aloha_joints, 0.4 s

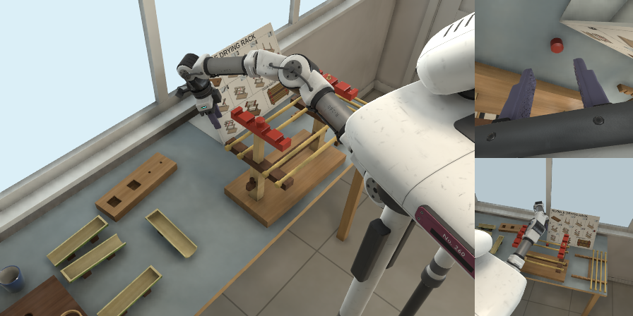R joints -1 107 -134 50 -54 89 -22, 848 153 138, -17 -30 -94, 87 -49 0, 46. Torso joints 681. Base. Camera -159 610 1100, 61 -32 -72, -47 -88 0
[-0.022, 1.864, -2.345, 0.872, -0.950, 1.561, -0.392, 0.41, 0.681, 0.000, 0.000, 0.000]

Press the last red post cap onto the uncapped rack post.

[0.091, 1.772, -2.204, 0.974, -1.132, 1.527, -0.322, 0.41, 0.680, 0.000, 0.000, 0.000]
